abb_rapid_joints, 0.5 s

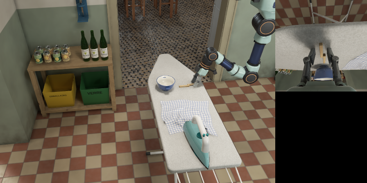R joints 16 -6 132 4 -104 -8, 345 -82 902, 37 -4 -93, 11 99 0, 36. Torso joints 604. Base. Camera 1014 1285 1985, -15 -77 -62, -98 21 -2
MoveAbsJ [15.6,-5.7,131.6,3.6,-104.2,-7.9], vmax, fine, tool0;
g_MoveTo 36.4;
Set_torso [603.9];
Set_base [0.0,0.0,0.0];

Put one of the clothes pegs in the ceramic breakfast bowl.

MoveAbsJ [15.4,-5.8,131.4,3.5,-104.0,-7.9], vmax, fine, tool0;
g_MoveTo 0.4;
Set_base [0.1,0.0,0.0];
